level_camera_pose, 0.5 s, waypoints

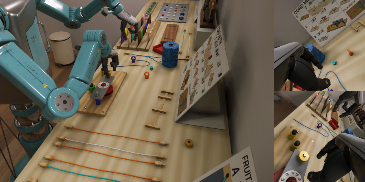R -120 528 873, 0 100 0, 45 0 89, 24, tips 15 19 124, 16 74 126, 6 44 74. L -38 468 1100, 0 100 0, -99 0 12, 17, tips 15 -25 124, 15 -69 126, 7 -44 74. Base. Camera 643, -1 59 81, 100 1 0
R470632468500600500545500589024t500500500i500500500m500500500 L490617525500600500401500512017t500500500i500500500m500500500 B500500500

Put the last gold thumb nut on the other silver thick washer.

R495633434500600500589500546024 L490617525500600500401500512016t500499500
